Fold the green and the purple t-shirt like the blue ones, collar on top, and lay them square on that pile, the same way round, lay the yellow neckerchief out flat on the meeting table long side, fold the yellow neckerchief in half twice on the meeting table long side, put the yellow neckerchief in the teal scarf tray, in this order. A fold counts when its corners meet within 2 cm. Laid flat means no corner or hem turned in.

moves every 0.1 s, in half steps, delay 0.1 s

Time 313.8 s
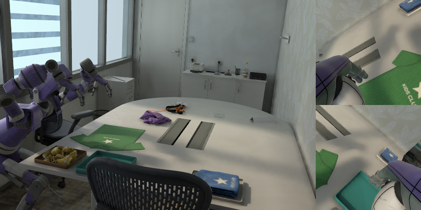C515 R389612672500600500600500493096t515488623i521606624m504606625r487607622e305603651 L411622765500600500400500507096t515512623i521394624m504394625r487393622e377620826

hold
R500496500 L500496500
R497486500e497488500 L497486500e497488500
R497476500e496474499 L496474499e494476498
R497466500e493462500 L496464499e494466498
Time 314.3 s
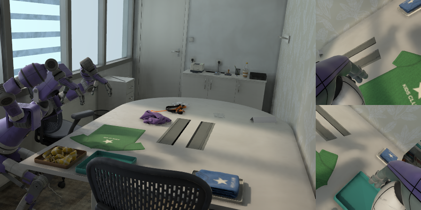C515 R389611672500600500600500493096t515488623i521606624m504606625r487607622e305602651 L411621765500600500400500507096t515512623i521394624m504394625r487393622e376619826

R497458500e492454501 L498458499e492462497
R497448500e494448505 L500450500e490456493
R500448500500500497500e495450507 L499448502501500498500e491458491
R500456500e495454504 L500454500e493462495
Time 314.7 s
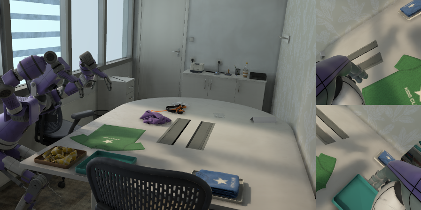C515 R388599672500600500600500493096t515488623i521606624m504606625r487607622e304592652 L410609765500600500400500507096t515512623i521394624m504394625r487393622e374610824

R500460500500500500500e496454502 L500460500e492464497
R500458500e496452502 L500460500e492464497
R500460500e496454502 L500462500e495464497
R500458500e495454504 L500458500e492462497
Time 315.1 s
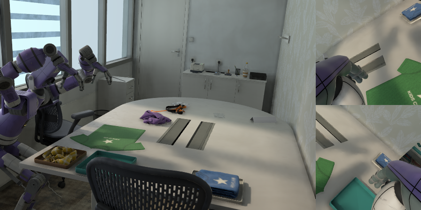C515 R388590672501600500600499493096t515488623i521606624m504606625r487607622e303581653 L410600765501600500400501507096t515512623i521394624m504394625r487393622e373601823

R500458500e497454505 L502458501e493462495
R501462498e498458503 L502462501e495466497
R503462500e498460503 L501462498e495466497
R502462501e498458503 L501460498e493464495
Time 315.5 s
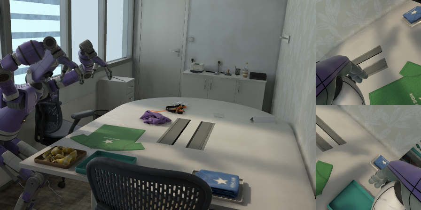C515 R388582672501600500600499493096t515488623i521606624m504606625r487607622e302571653 L410592766500600501400500507096t515512623i521394624m504394625r487393622e371593822

R500460500e498458503 L500462500e495464497
R500462500e499460502 L500464500e495466497
R502464501e499460502 L503462500e495466497
R503460500e499458504 L503460500e495462497
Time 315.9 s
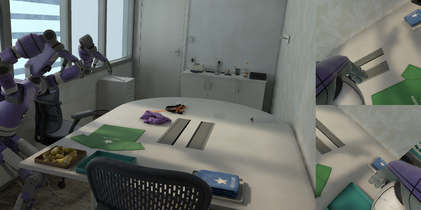C515 R388573672501600500600499493096t515488623i521606624m504606625r487607622e302562654 L411582765500600501400500507096t515512623i521394624m504394625r487393622e370585821

R501460498e501458506 L502460501e495462497
R500462500e500462503 L500462500e495466497
R502468501e500464500 L501468498499500502500e497468498
R503478500e500470497 L503478500e499476502
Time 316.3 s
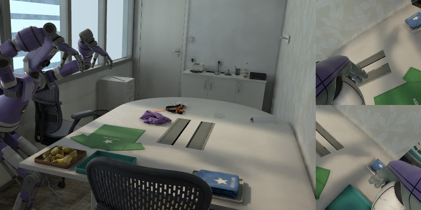C515 R389564672501600500600499493096t515488623i521606624m504606625r487607622e302553655 L411574765500600500400500507096t515512623i521394624m504394625r487393622e369577820

Re501484496
R501498498
R500500500499500502500
hold
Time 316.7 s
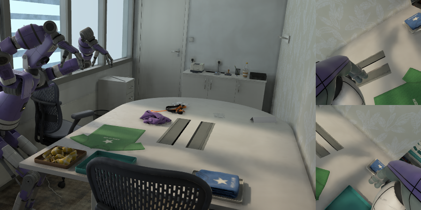C515 R389562672500600500600500493096t515488623i521606624m504606625r487607622e302549654 L411572765500600500400500507096t515512623i521394624m504394625r487393622e369574820

R500498500500500500500 L500498500
R500498500
R505500493501504498500
R512502484500510497500
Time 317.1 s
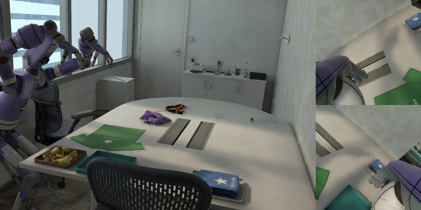C515 R389562672500600500600500493096t515488623i521606624m504606625r487607622e302549655 L411572765500600500400500507096t515512623i521394624m504394625r487393622e369574820

R521506471498518496500
R528510461498524496500
R531512456499526494500
R533512457497526493500
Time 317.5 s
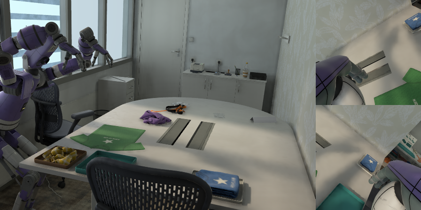C515 R394564664503600499598497478096t515488623i521606624m504606625r487607622e303549655 L411572765500600500400500507096t515512623i521394624m504394625r487393622e369574820

R533512457496526492500
R532512459497528493500
R533512457497528493500
R531510456496526495500
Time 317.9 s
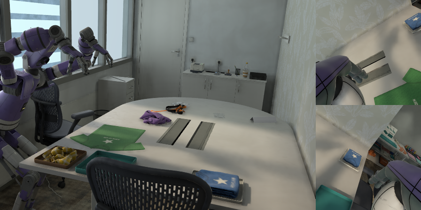C515 R402567655507600496591492459096t515488623i521606624m504606625r487607622e306548657 L411572765500600500400500507096t515512623i521394624m504394625r487393622e369574820

R533510457496526495500e529508504
R534512455496528492500e533510501
R535514454496528492500e533510501
R536512457497526493500e538512505
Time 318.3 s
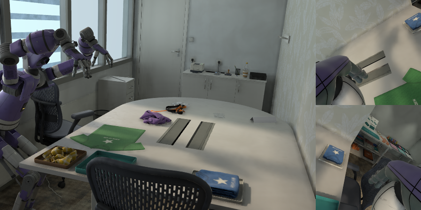C515 R409569645510599492580487442096t515488623i521606624m504606625r487607622e312549658 L411572765500600500400500507096t515512623i521394624m504394625r487393622e369574820

R532510461497524493500e536510508
R524508470496520495500e529506508
R513504482497512498500e516506502
hold
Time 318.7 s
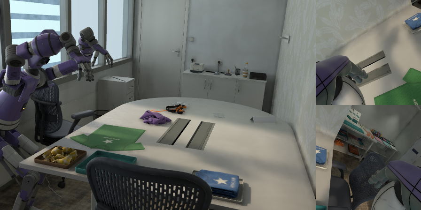C515 R415571637512599488569483429096t515488623i521606624m504606625r487607622e320551659 L411572765500600500400500507096t515512623i521394624m504394625r487393622e369574820

hold
R500500500
hold
B502502499
B507507495
B514514491
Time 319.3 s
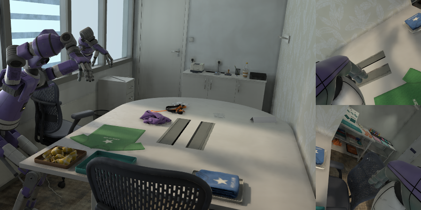C515 R415571636512598488568483429096t515488623i521606624m504606625r487607622e321552659 L411572765500600500400500507096t515512623i521394624m504394625r487393622e369574820

B520520487
B526526483
B530530480
B532532478
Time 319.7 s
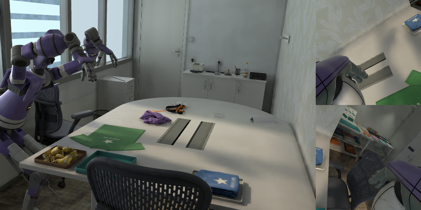C515 R419571638512598487566483427096t515488623i521606624m504606625r487607622e326552665 L418572767500600500401500510096t515512623i521394624m504394625r487393622e380574824

B533532478
B533532479
B530529480
B526526482
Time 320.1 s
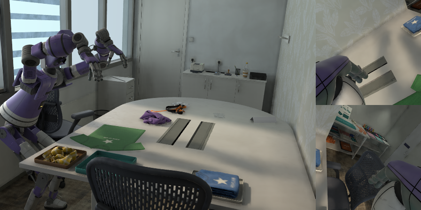C515 R427571643511598486560483422096t515488623i521606624m504606625r487607622e335552675 L437572771500600500402500518096t515512623i521394624m504394625r487393622e400574830

B521521485
B517516489
B510510494
hold
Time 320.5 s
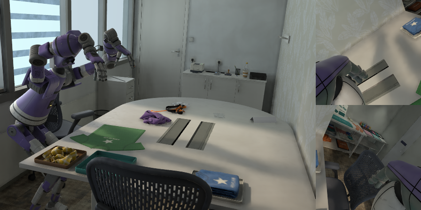C515 R432571645510598486557483419096t515488623i521606624m504606625r487607622e342552681 L448572772500600500403500522096t515512623i521394624m504394625r487393622e414574833

hold
R494498498501500498500
hold
hold
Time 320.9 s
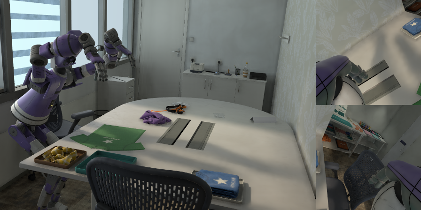C515 R432571645510598486556483419096t515488623i521606624m504606625r487607622e342552682 L448572772500600500403500523096t515512623i521394624m504394625r487393622e415574833

hold
hold
hold
R498500499
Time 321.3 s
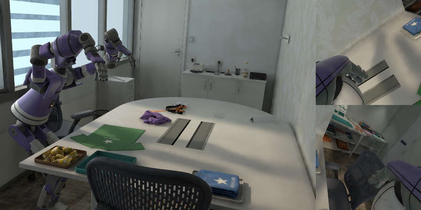C515 R432571645510599486556483419096t515488623i521606624m504606625r487607622e342552682 L448572772500600500403500523096t515512623i521394624m504394625r487393622e415574833

R493498493501500498500
R483494483502502497500
R472492473502504494500
R462490463504504491500
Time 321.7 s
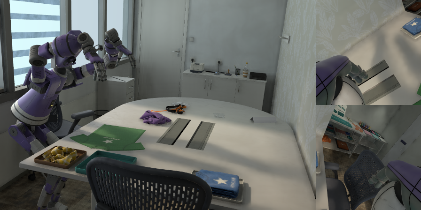C515 R431571643511598487556483419096t515488623i521606624m504606625r487607622e341552681 L448572773500600500403500523096t515512623i521394624m504394625r487393622e415574833

R452490454505504489500
R445494449506504487500
R440498446510504485500
R433504443512504484500
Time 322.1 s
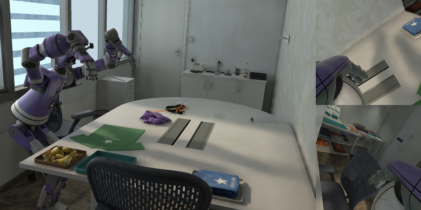C515 R421569634519598490551481416096t515488623i521606624m504606625r487607622e331556675 L448572772500600500403500523096t515512623i521394624m504394625r487393622e415574833

R432514444513504482500e434544468
R435524447514502480500e434554468
R440534450515498479500e441570466
R451542458516496477500e449584469
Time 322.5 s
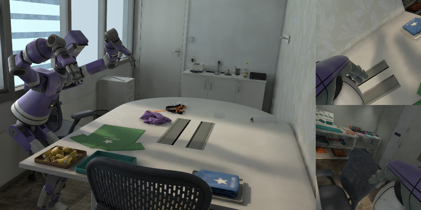C515 R407571622533594499547483413096t515488623i521606624m504606625r487607622e317566668 L448572773500600500403500523096t515512623i521394624m504394625r487393622e415574833

R464554467517494476500e460596469
R482562480517490476500e474602474
R501574488516488477500e491612479
R524586497515486479500e512614484
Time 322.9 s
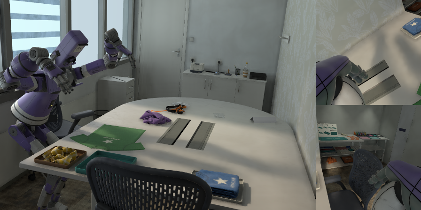C515 R399580616548587510548484413096t515488623i521606624m504606625r487607622e308587661 L448572772500600500403500523096t515512623i521394624m504394625r487393622e415574833

R550600509512482484500e535610488
R580610525508478489500e558608497
R612612553505470493500e581598506
R635610579498466499500e597582515
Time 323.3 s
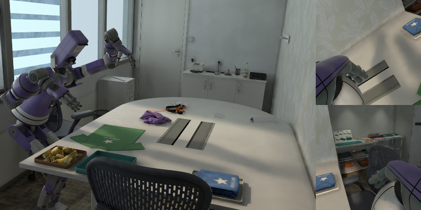C515 R410603618558577527558485420096t515488623i521606624m504606625r487607622e315611658 L448572772500600500403500523096t515512623i521394624m504394625r487393622e415574833

R647590607492462501500e609562523
R654574636485456504500e617544532
R642552652480456503500e612522535
R629540665477454505500e608508542
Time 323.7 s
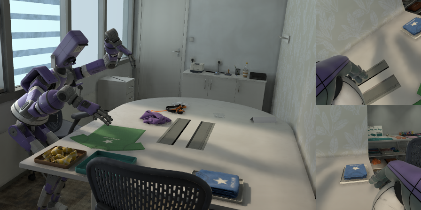C515 R441624641547580539579482441096t515488623i521606624m504606625r487607622e339626663 L448572772500600500403500522096t515512623i521394624m504394625r487393622e415574833

R604530662475454507500e598492542
R582528654475454512500e585482543
R560526643474456513500e576476542
R543522623474462513500e566472539
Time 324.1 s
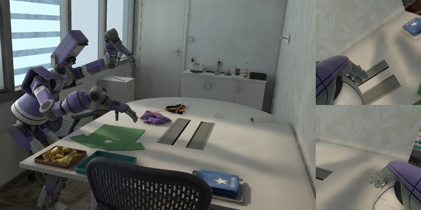C515 R466632677527589536595481477096t515488623i521606624m504606625r487607622e362624673 L448572772500600500403500523096t515512623i521394624m504394625r487393622e415574833

R532520614472464512500e558470539
R522516597473468510500e548472536
R517512583474470509500e542470534
R511508567477474508500e534472531
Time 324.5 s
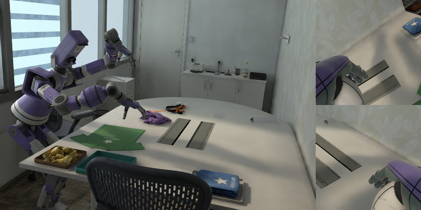C515 R473636702509597522599489508096t515488623i521606624m504606625r487607622e375618681 L448572772500600500403500523096t515512623i521394624m504394625r487393622e415574833

R508506555478478507500e529474528
R506504543481482506500e523474523
R502502531485488504500e517480517
R501502523489492502500e509488511
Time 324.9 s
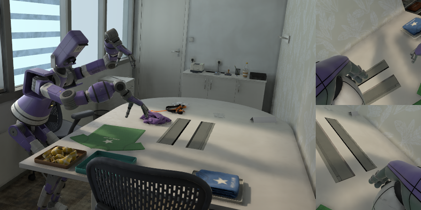C515 R475638714501600506596497526096t515488623i521606624m504606625r487607622e382612687 L448572773500600500403500523096t515512623i521394624m504394625r487393622e415574833

R501500513494494501500e507490507
R501500506497496500500
hold
hold
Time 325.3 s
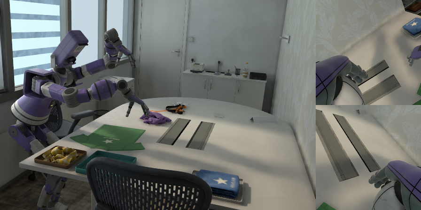C515 R475638717500600500595500531096t515488623i521606624m504606625r487607622e384610689 L448572772500600500403500523096t515512623i521394624m504394625r487393622e415574833

hold
R502506501t500505501i500495501m500494500r500494500 L504520505t500495501i500505501m500506500r500506500e501506516
R502514501t500511501i500489501m500489500r500489500 L510542510t500489501i500511501m500511500r500511500e503514534
R504524501t500512501i500488501m500488500r500488500 L517562514t500488501i500512501m500512500r500512500e500518552
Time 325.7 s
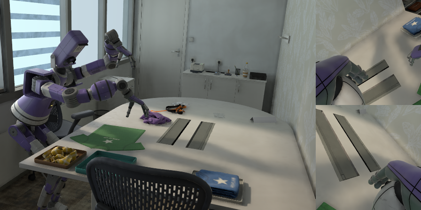C515 R475639717500600500595500531096t515491624i521602625m504602625r488603622e384610689 L449575773500600500403500522095t515509624i521398625m504398625r488397622e415574835

R504528501t500512500i500488500m500488500r500488500 L520574517t500487500i500512500m500512500r500512500e497514557
R503530502t500512500i500489500m500488500r500488500 L524582517t500488500i500511500m500512500r500512500e501530550
R503528502t500512500i500489500m500488500r500488500 L524584517t500488500i500511500m500512500r500512500e507546539
R504530501t500512500i500489500m500488500r500488500 L524586517t500488500i500511500m500512500r500512500e505550538
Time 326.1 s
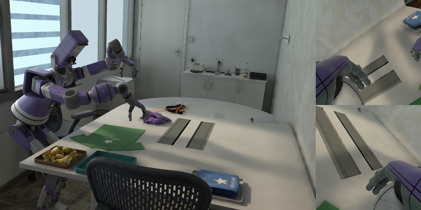C515 R476645717500600500595500531063t515508624i521585626m504586625r488586622e384613690 L454591777500600500403500523063t515492624i521415626m504414625r488414622e415579846

R504530501t500511500i500489500m500489500r500489500 L525586520t500489500i500511500m500511500r500511500
R505528503t500504500i500498500m500499500r500495500 L524582522t500496500i500502500m500501500r500505500
R503530502t501518497i500490498m500495499r500497500 L523580519t501482497i500510498m500505499r500504500
R504530501t500501500i500498500m500497500 L523580519t500499500i500502500m500503500r500502500
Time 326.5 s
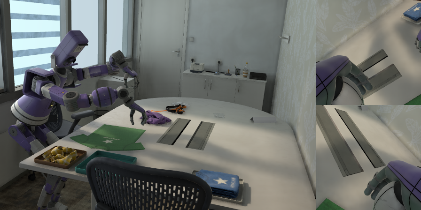C515 R477651718500600500595500531042t515518625i521575626m504576625r488575622e384616691 L458608780500600500403500523042t515481625i521425626m504424625r488425622e416590853

R504530501t500508498i500493499m500495499 L525582520t500492498i500507499m500505499
R503530502t499494501i500502500m500499500 L523582519t499506501i500498501m500501501
R503530502i500502500 L522588518
R504530501t500495501 L522584518m500499500
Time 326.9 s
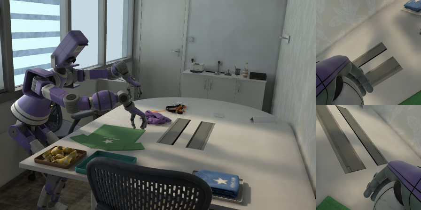C515 R478657718500600500595500531030t515526623i521569625m504572625r488574622e384619692 L464626784500600500403500523029t515474623i521430625m504428625r488427622e416600859

R504530501 L523586519i500499500
R504530501 L525586520
R503528502 L523584519
R503528502 L522584521
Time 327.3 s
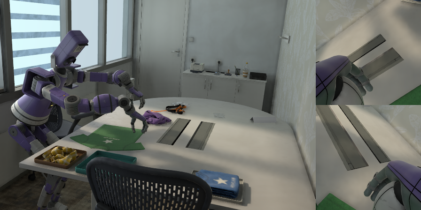C515 R479665718500600500595500531036t515521624i521572625m504572625r488574622e384622693 L469647789500600500403499523036t515479624i521428626m504427625r488427622e414610862

R506528502 L523584519
R505528503 L523582519e492530504
R503528502 L523582519e492526504
R504524501 L518566515
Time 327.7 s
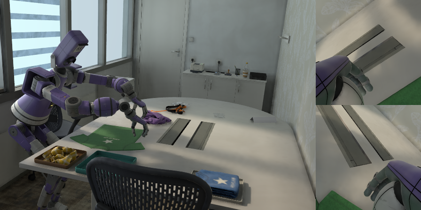C515 R480671719500600500595500531036t515521624i521572625m504572625r488574622e385625695 L475666793499600500403499523036t515479624i521428626m504427625r488427622e412618864

R503518502 L512550511
R502508501 L505526506
hold
hold
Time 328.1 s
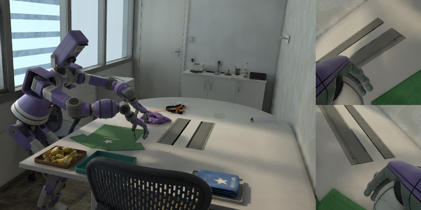C515 R480674719500600500595500531036t515521624i521572625m504572625r488574622e385626697 L477675795500600500403500523036t515479624i521428626m504427625r488427622e411622864

hold
R500508500 L501506498
R500516500 L502514497
R500524500 L501524496
R501530498 L500530497
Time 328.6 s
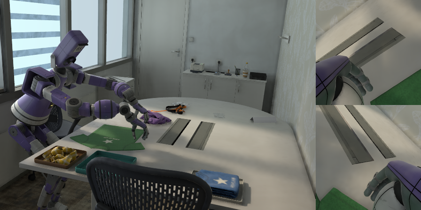C515 R480675719500600500595500531036t515521624i521572625m504572625r488574622e385627697 L477676795500600500403500523036t515479624i521428626m504427625r488427622e411623864

R501534498 L500534500
R503534500 L501534498
R502534501 L502532497
R502530501 L504530498
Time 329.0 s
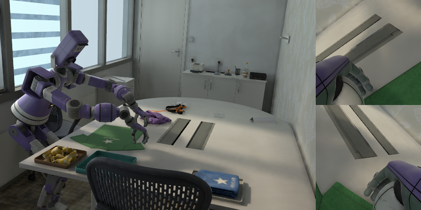C515 R480683719500600500595500531036t515521624i521572625m504572625r488574622e385630699 L477683795500600500403500523036t515479624i521428626m504427625r488427622e411626862

R501524498 L502524497
R500518500 L501518498
R500510500 L500510500
hold
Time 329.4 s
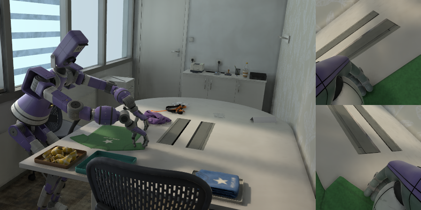C515 R481688719500600500595500531036t515521624i521572625m504572625r488574622e385632701 L478688794500600500403500523036t515479624i521428626m504427625r488427622e410629861

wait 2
Rm500501501 Lt501500500
R500502500
R500504500i500501501 L500504500
R500506500 L501506498
R500508500
Lt501501500
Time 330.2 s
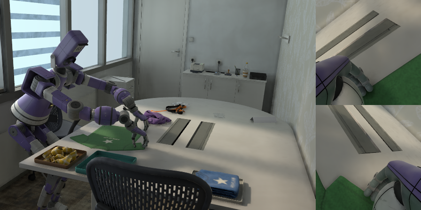C515 R481688719501600500595500531036t515521624i521572626m504572625r488574622e385632701 L478689794500600500403500523036t515479624i521428626m504427625r488427622e410629861

Rm500502500
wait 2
Rt500503500i500496500m500498500r500497500 Lt500498500i500503499m500502500r500503500
Rt500505500i500494500m500496500r500495500 Lt500496500i500505500m500504500r500505500
Ri500493499m500496500r500495500 Lm500504500r500505500
Rt500504500i500493499m500496500r500495500 Lt500496500i500504500m500504500r500505500
